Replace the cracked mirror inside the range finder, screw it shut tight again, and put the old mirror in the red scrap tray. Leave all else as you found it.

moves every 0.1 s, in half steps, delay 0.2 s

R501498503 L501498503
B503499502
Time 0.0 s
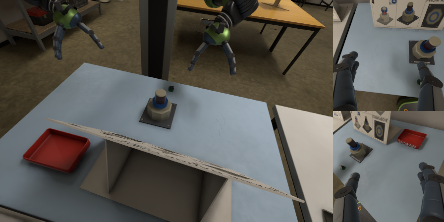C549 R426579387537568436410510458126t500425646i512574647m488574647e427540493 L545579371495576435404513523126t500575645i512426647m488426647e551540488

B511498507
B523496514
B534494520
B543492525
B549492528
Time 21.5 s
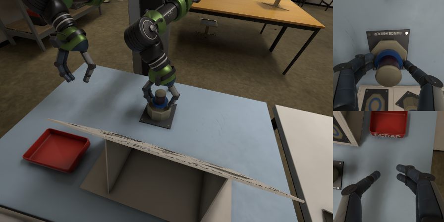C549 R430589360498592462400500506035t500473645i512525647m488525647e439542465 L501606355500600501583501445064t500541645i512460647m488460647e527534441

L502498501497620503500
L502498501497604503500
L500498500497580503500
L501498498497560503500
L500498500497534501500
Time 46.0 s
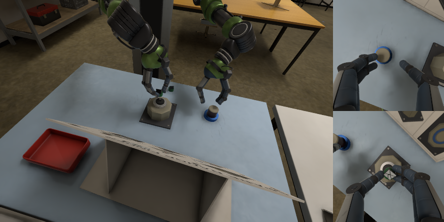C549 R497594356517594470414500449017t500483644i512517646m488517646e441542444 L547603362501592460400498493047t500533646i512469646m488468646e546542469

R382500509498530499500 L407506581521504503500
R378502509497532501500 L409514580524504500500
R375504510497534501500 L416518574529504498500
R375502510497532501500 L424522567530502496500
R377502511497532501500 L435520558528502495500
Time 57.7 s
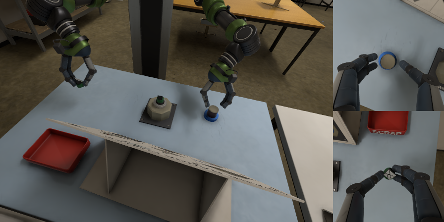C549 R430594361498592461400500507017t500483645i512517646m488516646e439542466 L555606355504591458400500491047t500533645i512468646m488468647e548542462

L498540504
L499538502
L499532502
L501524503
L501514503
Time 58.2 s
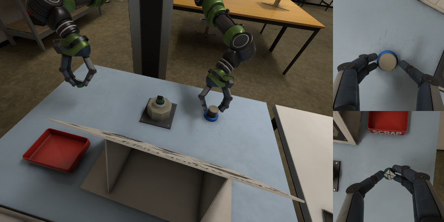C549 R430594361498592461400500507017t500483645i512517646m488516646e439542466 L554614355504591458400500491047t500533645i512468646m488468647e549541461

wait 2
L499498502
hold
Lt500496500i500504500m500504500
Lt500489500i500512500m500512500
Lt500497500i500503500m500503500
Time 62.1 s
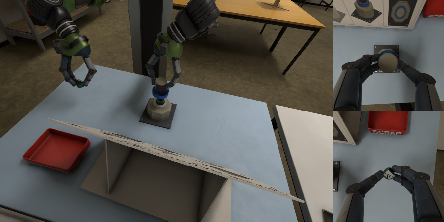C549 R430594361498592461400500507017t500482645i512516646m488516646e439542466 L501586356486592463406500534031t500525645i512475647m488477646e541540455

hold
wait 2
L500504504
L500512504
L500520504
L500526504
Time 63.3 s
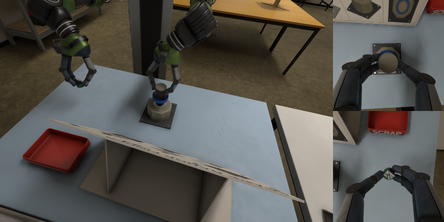C549 R430594361498592461400500507017t500482645i512516646m488516646e439542466 L501594356486592463406500534031t500525645i512475647m488477646e541541456

L501522503
L501518503
L502512501
L501508503
hold
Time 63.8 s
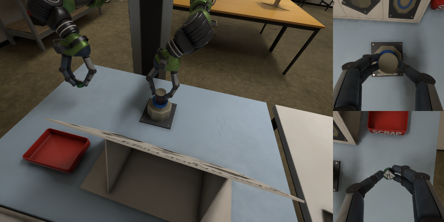C549 R430594361498592461400500507017t500482645i512516646m488516646e439542466 L501599356486592463406500534031t500525645i512475646m488477646e541541456

hold
Rt500511496i500491497 Lt500491498i500508498m500507498
Lt500497499i500503499m500502499
L501500503500498500500t500501500i500499500m500499500
Lt500502500i500498500m500498500
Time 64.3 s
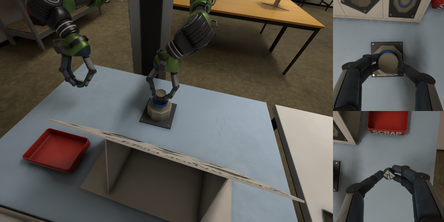C549 R430594361498592461400500507017t500482645i512516646m488516646e439542466 L501599356486592463406500534032t500525645i512475646m488476646e541541456

Lt500503500i500497500m500497500
L500498500503500499500t500504500i500496500m500496500
L500498500510496498500t500512500i500489500m500487500
L499498497518492495500t500512500i500488500m500487500
L499500497527488493500i500491500
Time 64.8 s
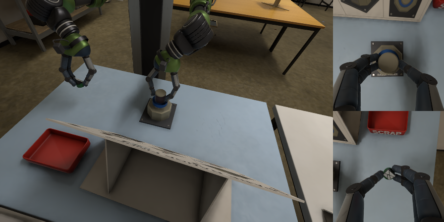C549 R430594361498592461400500507017t500482645i512516646m488516646e439542466 L501599356487593464406500533044t500531645i512469647m488470646e541540455

L500502496535484491500
L499502493537480490500t500502501
L499504493539478491500
L500510496535474491500
L501516498527472494500
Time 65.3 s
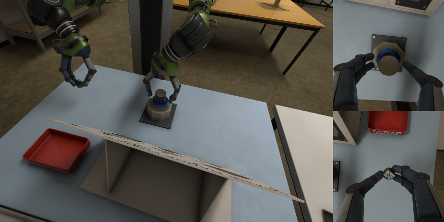C549 R430594361498592461400500507017t500482645i512516646m488516646e439542466 L501600355497599490402499519063t500541646i512461647m488461646e538537443

L502522501517472497500
L501524503507468499500
L501516503502452501500
L501508503500430500500
L502500501498412499500
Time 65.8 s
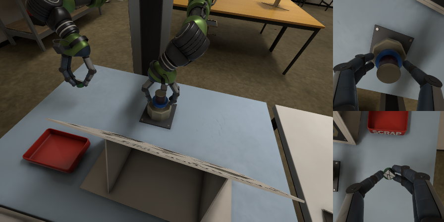C549 R430594361498592461400500507017t500482645i512516646m488516646e439542466 L501605355500600501400500496063t500541646i512461647m488461646e537535439

L501500503498404499500
L498498504497402501500
L499498502497408501500
L497498501497424501500
L499498502497442501500
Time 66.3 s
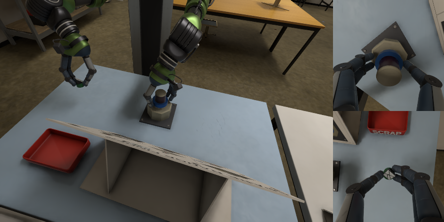C549 R430594361498592461400500507017t500482645i512516646m488516646e439542466 L501605355500600501426501433063t500541646i512461647m488461646e538539449

L499498502497466501500
L501498503500484500500
L501500503
hold
hold
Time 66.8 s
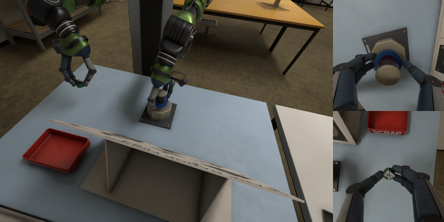C549 R430594361498592461400500507017t500482645i512516646m488516646e439542466 L501605355500600500447500415063t500541646i512461647m488461646e537539452

Lt500496500i500504500m500504500
L501498503500502500500t500495500i500505500m500505500
L501498503500504500500t500495500i500505500
L501500503500506500500t500495500i500505500m500505500
L501500503500510500500t500498500i500505500m500505500
L501500503500520500500i500501500m500500501
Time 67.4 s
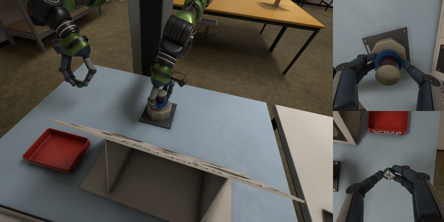C549 R430594361498592461400500507017t500482645i512516646m488516646e439542466 L501605355500600500445500417053t500536646i512465647m488465646e537539451

L501498503500536500500t500492498i500505499m500504499
L502500501500556500500t500485496i500509498m500510498
L501500503500578500500t500481495i500513497m500514497
L501498503500596500500
L501498503499612502500t500481496i500513498m500514498
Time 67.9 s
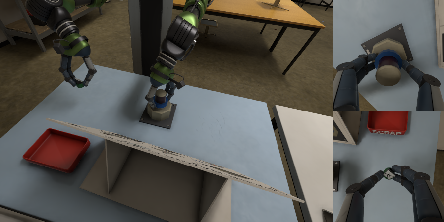C549 R430594361498592461400500507017t500482645i512516646m488516646e439542466 L501605355501600500418501443051t500535645i512467646m488466646e538539449

L501498503499624502500
L502498501501630503500t500482496
L502498501502632501500
L502498501502632501500
L502498501502632501500
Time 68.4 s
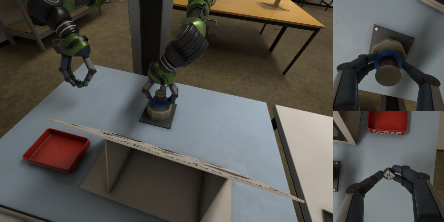C549 R430594361498592461400500507017t500482645i512516646m488516646e439542466 L501605355500600499403501524050t500535645i512467646m488466646e536533434

L502498501502632501500
L502498501503632499500
L502498501501632498500
L502498501501632498500
L502500501501632498500
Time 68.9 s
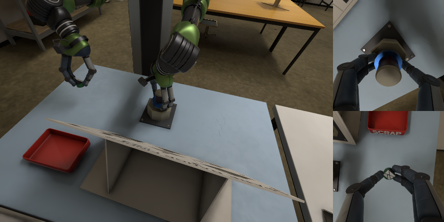C549 R430594361498592461400500507017t500482645i512516646m488516646e439542466 L501605355500600499468500595050t500535645i512467646m488466646e529521418

L502500501501632498500
L502498501501632498500
L502498501499632497500
L500500500499632497500
L500500500499632497500
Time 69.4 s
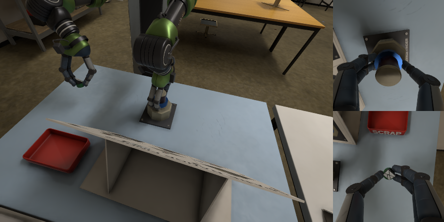C549 R430594361498592461400500507017t500482645i512516646m488516646e439542466 L501606355499600500570501572050t500535645i512467646m488466646e521518416

Rt500512495i500491497m500492497 L500500500499632497500
L500500500498634499500
L500500500496634498500
L500500500496634498500
L499500502496632498500
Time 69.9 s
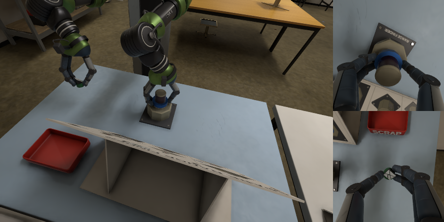C549 R430594361498592461400500507016t500483644i512517646m488516646e439542466 L501606355499600501599501490050t500535645i512467646m488466646e522529431

L499500502496632498500
L499500502497632501500
L499500502497630501500
L499500502497620501500
L499500502495604502500
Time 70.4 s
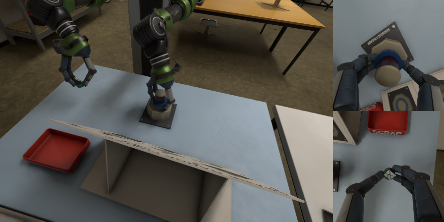C549 R430594361498592461400500507016t500483644i512517646m488517646e439542466 L501606355500600502545502411050t500535645i512467646m488466646e531537446

L499500502495582502500
L499500502497560503500
L500500500497534501500
hold
hold
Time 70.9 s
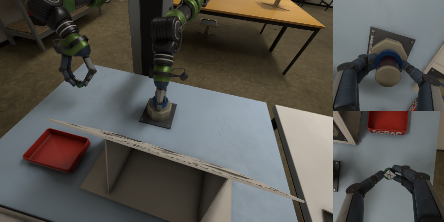C549 R430594361498592461400500507016t500483644i512517646m488517646e439542466 L501606355500600500488501401050t500534645i512467646m488466647e536539452

hold
Lt500486497i500510498m500511498
L501498503t500495499i500503499m500504499
L501498503500496500500t500501500i500499500m500499500
L501498503500492500500t500502500i500498500m500498500
L499498502500478500500t500503500i500497500m500497500
L499498502499460502500t500504500i500496500m500496500
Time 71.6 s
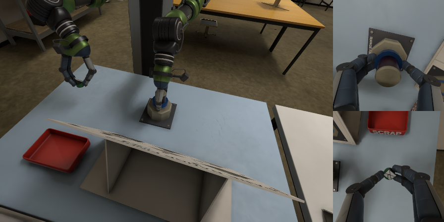C549 R430594361498592461400500507016t500483644i512517646m488517646e439542466 L501606355500600501488501401054t500536645i512465646m488464647e536539452

L499498502500434500500t500505500i500495500m500496500
L501498503498412499500t500503500
Rt500510497m500490497 L500498500498392499500
L500500500498378499500
L500498500500368500500
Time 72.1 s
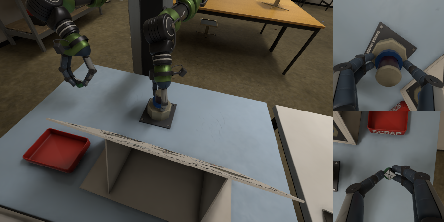C549 R430594361498592461400500507016t500483645i512517646m488516646e439542466 L501606355499600500547501412063t500541645i512460646m488460646e532538448

L500498500501366498500
L502496501501364498500
L502496501501364498500
L502498501501364498500
L501498503503366499500
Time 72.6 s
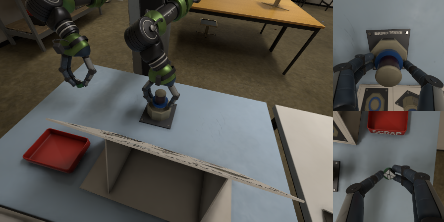C549 R430594361498592461400500507017t500482645i512516646m488516646e439542466 L501606355500600499600500494064t500541645i512460646m488460646e523530433

L501498503502366501500
L503496503502366501500
L503496503502364501500
L503496503501364503500
L503498503501364503500
